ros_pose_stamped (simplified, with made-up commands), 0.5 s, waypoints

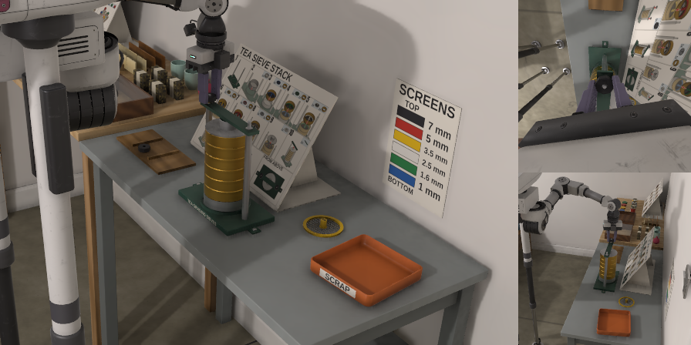R 648 203 255, 0 0 -100, 97 23 0, 29. Base. Camera -329 -1234 959, 55 70 -46, 80 -60 5
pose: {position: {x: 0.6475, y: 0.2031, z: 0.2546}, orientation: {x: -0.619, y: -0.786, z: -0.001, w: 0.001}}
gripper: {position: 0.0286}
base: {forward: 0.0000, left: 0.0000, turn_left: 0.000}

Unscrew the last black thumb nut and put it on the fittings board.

pose: {position: {x: 0.6470, y: 0.2023, z: 0.2538}, orientation: {x: -0.399, y: -0.917, z: -0.001, w: 0.001}}
gripper: {position: 0.0436}
base: {forward: -0.0003, left: 0.0002, turn_left: 0.000}
